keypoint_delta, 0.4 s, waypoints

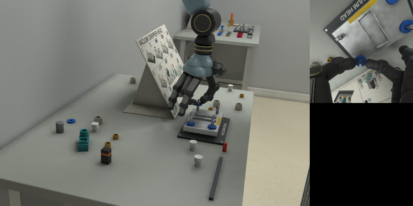R 169 424 1138, 0 100 0, -82 0 -57, 19, tips 0 -24 158, 30 95 176, 0 18 160, -30 95 177. Base. Camera 488, 2 35 93, 100 -5 0

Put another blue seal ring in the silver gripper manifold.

R500511499490499494513499509t500510494i500500500m500486492r500500500 B501500500
